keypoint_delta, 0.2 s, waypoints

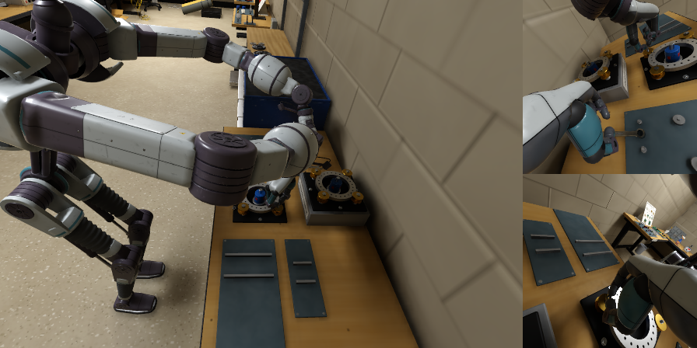R 116 691 618, 0 100 -1, -79 0 -62, 0, tips 24 43 134, 28 70 136, 9 56 79. L 241 678 911, -1 100 0, -44 0 90, 9, tips 24 -38 133, 26 -79 135, 9 -55 93. Base. Camera 1554, 6 66 75, 100 -8 0

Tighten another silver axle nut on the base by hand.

R501501500502500503495499497t502509496i502491495m500500500 L520526497506501508493501494t500500500i500500500m500500500 B500500500
